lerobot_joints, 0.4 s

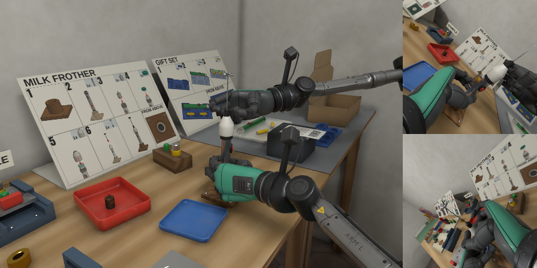R joints 59 47 -71 103 113 -6 34, 532 32 199, -8 98 -17, 100 8 0, 21, tips 17 21 107, 17 72 107, 6 43 73, -10 40 64, -22 40 57. L joints 2 18 -30 111 -42 -26 138, 526 37 88, 63 -76 -18, -77 -64 1, 17, tips 15 -31 124, 24 -63 125, 6 -63 125, -10 -43 56, -22 -41 51. Torso joints 243. Base. Camera 196 570 383, 56 -75 -34, -81 -59 -2
{"right_j1.pos": 59.1, "right_j2.pos": 46.7, "right_j3.pos": -70.9, "right_j4.pos": 103.1, "right_j5.pos": 112.8, "right_j6.pos": -5.9, "right_j7.pos": 34.2, "right_grip.pos": 22, "right_thumb_x.pos": 16.5, "right_thumb_y.pos": 21.2, "right_thumb_z.pos": 106.6, "right_index_x.pos": 17.0, "right_index_y.pos": 72.1, "right_index_z.pos": 107.4, "right_middle_x.pos": 5.9, "right_middle_y.pos": 43.2, "right_middle_z.pos": 72.9, "right_ring_x.pos": -10.2, "right_ring_y.pos": 40.3, "right_ring_z.pos": 63.9, "right_little_x.pos": -22.1, "right_little_y.pos": 40.0, "right_little_z.pos": 57.1, "left_j1.pos": 1.6, "left_j2.pos": 17.5, "left_j3.pos": -29.7, "left_j4.pos": 111.1, "left_j5.pos": -41.8, "left_j6.pos": -25.8, "left_j7.pos": 138.4, "left_grip.pos": 17, "left_thumb_x.pos": 14.8, "left_thumb_y.pos": -30.9, "left_thumb_z.pos": 124.4, "left_index_x.pos": 23.5, "left_index_y.pos": -62.7, "left_index_z.pos": 124.7, "left_middle_x.pos": 5.6, "left_middle_y.pos": -62.6, "left_middle_z.pos": 125.4, "left_ring_x.pos": -10.3, "left_ring_y.pos": -43.1, "left_ring_z.pos": 56.1, "left_little_x.pos": -21.9, "left_little_y.pos": -41.4, "left_little_z.pos": 50.6, "t1.pos": 243.0, "forward.pos": 0.0, "left.pos": 0.0, "turn_left.pos": 0.0}

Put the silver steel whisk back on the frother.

{"right_j1.pos": 53.4, "right_j2.pos": 48.7, "right_j3.pos": -62.6, "right_j4.pos": 103.7, "right_j5.pos": 115.6, "right_j6.pos": -11.1, "right_j7.pos": 29.6, "right_grip.pos": 22, "right_thumb_x.pos": 16.6, "right_thumb_y.pos": 20.4, "right_thumb_z.pos": 107.1, "right_index_x.pos": 17.1, "right_index_y.pos": 72.6, "right_index_z.pos": 107.5, "right_middle_x.pos": 5.9, "right_middle_y.pos": 43.3, "right_middle_z.pos": 74.3, "right_ring_x.pos": -10.2, "right_ring_y.pos": 40.3, "right_ring_z.pos": 66.1, "right_little_x.pos": -21.7, "right_little_y.pos": 39.7, "right_little_z.pos": 58.3, "left_j1.pos": 1.6, "left_j2.pos": 17.5, "left_j3.pos": -29.7, "left_j4.pos": 111.1, "left_j5.pos": -41.8, "left_j6.pos": -25.9, "left_j7.pos": 138.4, "left_grip.pos": 2, "left_thumb_x.pos": 16.3, "left_thumb_y.pos": -50.8, "left_thumb_z.pos": 117.4, "left_index_x.pos": 23.0, "left_index_y.pos": -54.1, "left_index_z.pos": 121.9, "left_middle_x.pos": 5.3, "left_middle_y.pos": -52.0, "left_middle_z.pos": 120.8, "left_ring_x.pos": -10.4, "left_ring_y.pos": -43.3, "left_ring_z.pos": 56.1, "left_little_x.pos": -21.4, "left_little_y.pos": -41.0, "left_little_z.pos": 50.8, "t1.pos": 243.0, "forward.pos": 0.0, "left.pos": 0.0, "turn_left.pos": 0.0}
